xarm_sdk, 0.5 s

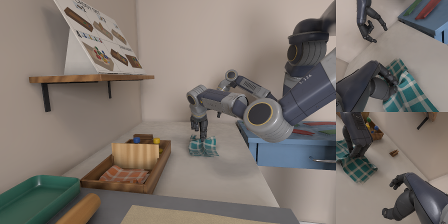R 437 -408 904, 0 0 -100, 97 26 0, 60, tips 15 9 125, 24 84 126, 7 84 125, -10 40 66, -21 39 59. L 476 -198 840, 0 -2 -100, -1 100 -2, 0, tips 14 -37 124, 23 -48 125, 8 -50 126, -10 -41 59, -21 -40 54. Base. Camera 444 668 1114, 21 -96 -17, -98 -21 -3
right.set_servo_cartesian([436.8, -407.6, 903.6, 180.0, -0.2, 105.1])
right.set_gripper_position(531)
right.move_thumb(15.0, 9.2, 124.5)
right.move_index(23.5, 84.4, 125.8)
right.move_middle(6.6, 84.0, 125.3)
right.move_ring(-9.9, 40.2, 66.2)
right.move_little(-21.0, 39.4, 59.5)
left.set_servo_cartesian([476.5, -197.9, 840.2, -179.0, -0.1, -179.1])
left.set_gripper_position(0)
left.move_thumb(14.1, -36.8, 124.4)
left.move_index(23.3, -48.5, 124.9)
left.move_middle(8.0, -49.9, 125.9)
left.move_ring(-9.5, -40.6, 58.9)
left.move_little(-21.0, -40.4, 53.6)
base.move(0.0, 0.0, 0.0)

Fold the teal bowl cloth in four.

right.set_servo_cartesian([436.8, -407.6, 903.4, 180.0, -0.2, 105.1])
right.set_gripper_position(526)
right.move_thumb(15.0, 9.3, 124.6)
right.move_little(-20.8, 39.4, 59.6)
left.set_servo_cartesian([476.1, -198.1, 849.1, -179.0, -0.2, -179.2])
left.move_thumb(17.2, -55.7, 117.3)
left.move_index(21.2, -40.4, 121.4)
left.move_middle(5.4, -40.6, 120.8)
left.move_ring(-10.6, -43.6, 55.4)
left.move_little(-21.1, -41.3, 51.2)
base.move(-0.1, 0.0, 0.0)
